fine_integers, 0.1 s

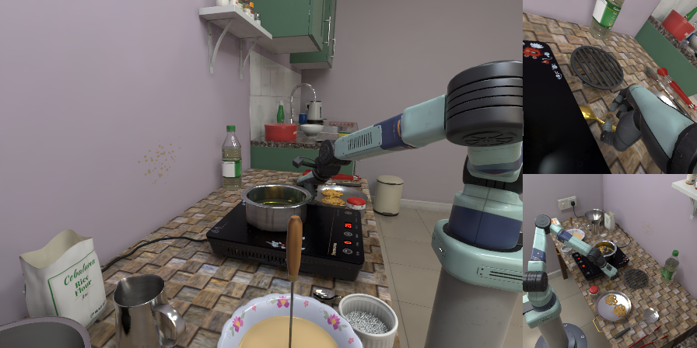R 505 -44 33, 10 7 -99, 57 -82 0, 9, tips 18 30 106, 18 64 108, 6 43 74, -10 40 66, -22 39 60. Camera 380 789 380, 30 -91 -27, -95 -31 0
50529,-4406,3280,-29565,-9334,-1781,921,1755,2976,10615,1774,6444,10753,630,4350,7441,-1006,4019,6646,-2163,3893,5971

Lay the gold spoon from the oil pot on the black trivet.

50587,-4095,2780,-29560,-9336,-1784,921,1761,2985,10614,1758,6494,10790,684,4362,7429,-1020,4034,6618,-2113,3867,5994
